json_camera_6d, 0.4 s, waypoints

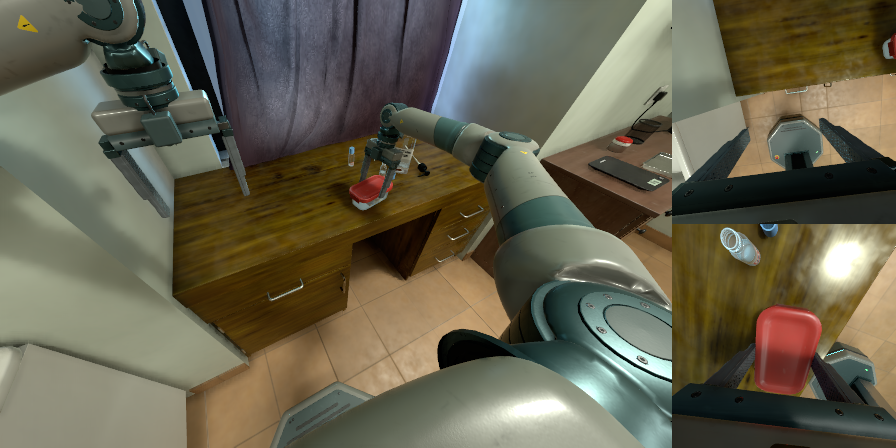R 137 -140 859, -18 76 62, 61 58 -54, 97. L -240 -49 413, 0 69 72, 90 -32 30, 128. Camera 1351, 0 -69 -73
{"right": {"position": [0.137, -0.140, 0.859], "rotation": [0.770, -0.287, 0.569, 0.613, 0.579, -0.537], "gripper": 0.097}, "left": {"position": [-0.240, -0.049, 0.413], "rotation": [-0.438, -0.652, 0.619, 0.899, -0.316, 0.303], "gripper": 0.128}}

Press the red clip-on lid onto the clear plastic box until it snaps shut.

{"right": {"position": [0.138, -0.138, 0.861], "rotation": [0.770, -0.288, 0.569, 0.613, 0.579, -0.537], "gripper": 0.087}, "left": {"position": [-0.241, -0.048, 0.414], "rotation": [-0.438, -0.651, 0.620, 0.899, -0.316, 0.304], "gripper": 0.128}}
